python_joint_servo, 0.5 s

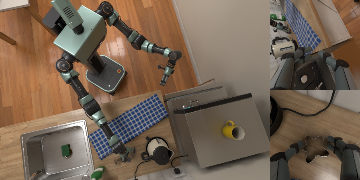R joints 66 25 28 10 -62 86, 760 -551 21, 50 -21 -84, -33 -94 4, 65, tips 0 -42 145, 12 41 146, -12 41 146. L joints 57 -1 60 47 -101 -64, 683 55 116, 12 -73 -68, -10 67 -74, 18, tips 0 18 146, 12 -17 147, -12 -17 147. Torso joints 670. Camera 627 -266 1225, -9 14 -99, 85 52 0
right.servo_j([1.151, 0.441, 0.481, 0.168, -1.085, 1.509])
right.gripper.move(0.065)
right.move_thumb(0.000, -0.042, 0.145)
right.move_index(0.012, 0.041, 0.146)
right.move_middle(-0.012, 0.041, 0.146)
left.servo_j([0.999, -0.024, 1.040, 0.816, -1.762, -1.120])
left.gripper.move(0.018)
left.move_thumb(0.000, 0.018, 0.146)
left.move_index(0.012, -0.017, 0.147)
left.move_middle(-0.012, -0.017, 0.147)
torso.move(0.670)

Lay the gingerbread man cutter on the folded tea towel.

right.servo_j([1.152, 0.441, 0.480, 0.168, -1.084, 1.509])
right.gripper.move(0.048)
right.move_thumb(0.000, -0.032, 0.145)
right.move_index(0.012, 0.032, 0.146)
right.move_middle(-0.012, 0.032, 0.146)
left.gripper.move(0.017)
left.move_index(0.012, -0.017, 0.146)
